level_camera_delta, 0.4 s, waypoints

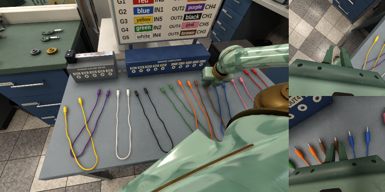R 307 456 416, 3 94 33, 100 0 -9, 12. L -481 321 65, -19 94 27, 82 0 57, 23. Base. Head -35 53. Camera 473, 0 80 60, 100 0 0

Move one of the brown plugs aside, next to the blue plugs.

R501445490500501500488 L500500500 B500500500
